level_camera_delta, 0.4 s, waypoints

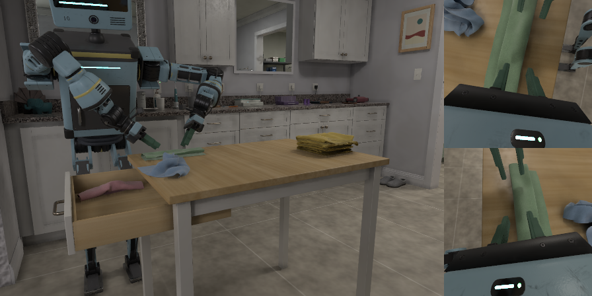R -281 214 1233, 76 62 19, 44 -29 -85, 36. L -164 213 1289, -37 81 -46, -44 29 85, 36. Base. Camera 1017, 0 18 98, 100 1 0

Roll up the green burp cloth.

R499517502492501500502 L498517501495499496500 B500500500
